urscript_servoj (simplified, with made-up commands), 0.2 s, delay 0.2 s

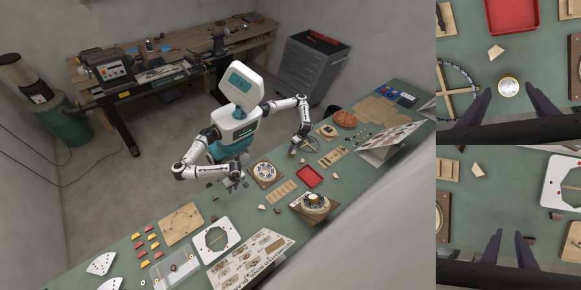R joints 103 61 -86 117 103 -101 56, 388 -267 1010, 0 0 -100, 1 -100 0, 30. L joints 90 79 -84 125 94 -95 46, 350 341 940, 0 0 -100, 1 -100 0, 80. Torso joints 346. Base. Camera 757 -598 2095, -52 32 -79, 54 84 -1
right: servoj([1.7999, 1.0682, -1.5089, 2.0392, 1.7921, -1.7544, 0.9832])
right: rq_move(195)
left: servoj([1.5686, 1.3817, -1.4684, 2.1757, 1.6329, -1.6537, 0.8052])
left: rq_move(95)
set_torso([0.346])
set_base([0.000, 0.000, 0.0000])

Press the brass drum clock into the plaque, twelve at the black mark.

left: servoj([1.5293, 1.3785, -1.4896, 2.1863, 1.5843, -1.6095, 0.8161])
left: rq_move(119)
set_base([0.000, 0.000, 0.0001])
